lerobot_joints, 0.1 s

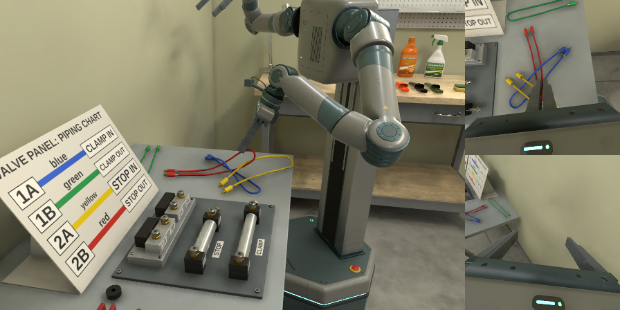R joints 5 82 52 138 -83 94 24, 423 -435 483, 76 14 -64, 30 -94 16, 128. L joints 26 52 -36 141 -134 92 39, 484 243 94, 43 -18 -89, -38 -92 0, 5. Torso joints 787. Base. Camera 839 1250 549, -28 -87 -41, -95 30 0
{"right_j1.pos": 5.5, "right_j2.pos": 81.6, "right_j3.pos": 52.0, "right_j4.pos": 138.2, "right_j5.pos": -83.0, "right_j6.pos": 93.9, "right_j7.pos": 24.1, "right_grip.pos": 100, "left_j1.pos": 26.2, "left_j2.pos": 52.1, "left_j3.pos": -35.9, "left_j4.pos": 141.0, "left_j5.pos": -133.7, "left_j6.pos": 91.9, "left_j7.pos": 39.2, "left_grip.pos": 4, "t1.pos": 787.0, "forward.pos": 0.0, "left.pos": 0.0, "turn_left.pos": 0.0}

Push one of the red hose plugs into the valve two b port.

{"right_j1.pos": 5.6, "right_j2.pos": 81.5, "right_j3.pos": 52.2, "right_j4.pos": 138.2, "right_j5.pos": -82.8, "right_j6.pos": 94.0, "right_j7.pos": 24.1, "right_grip.pos": 100, "left_j1.pos": 43.7, "left_j2.pos": 47.0, "left_j3.pos": -38.1, "left_j4.pos": 136.6, "left_j5.pos": -112.7, "left_j6.pos": 111.5, "left_j7.pos": 44.4, "left_grip.pos": 0, "t1.pos": 786.7, "forward.pos": 0.0, "left.pos": 0.0, "turn_left.pos": 0.0}
